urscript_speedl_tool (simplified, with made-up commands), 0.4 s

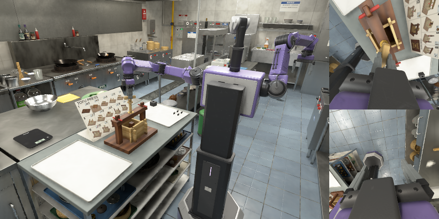R 989 347 1451, 0 100 0, 86 0 -52, 94. L -218 482 1253, 0 100 0, -39 0 92, 17. Base. Camera 805, 1 42 91, 100 -2 0

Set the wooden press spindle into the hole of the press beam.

right: speedl(in_tool([0.000, 0.000, 0.000, 0.00, 0.00, 0.00]), a=5)
right: rq_move(0)
left: speedl(in_tool([-0.002, -0.002, 0.021, 0.00, 0.00, 0.00]), a=5)
left: rq_move(255)
set_base([0.000, 0.000, 0.000])
